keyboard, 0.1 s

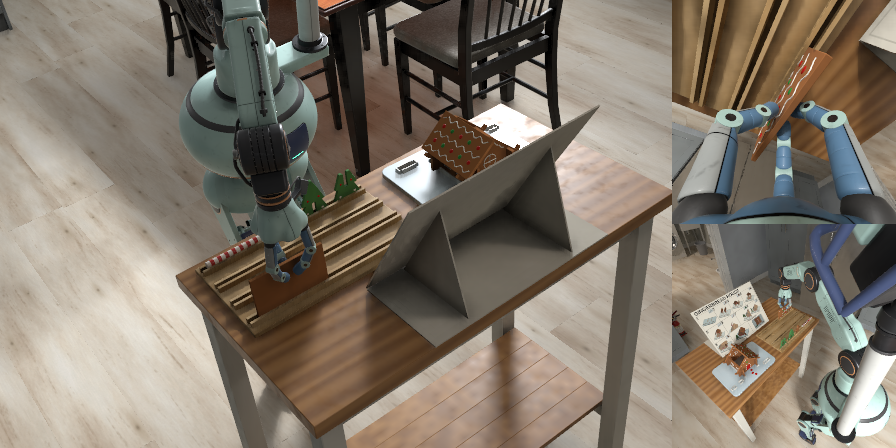R -205 991 1134, 0 100 0, 58 0 -82, 14, tips 0 -16 147, 12 7 147, -14 8 147. Base. Camera 1080, -8 62 78, 99 12 0

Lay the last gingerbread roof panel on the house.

> x14 index -1 -1 0 middle 1 -1 0
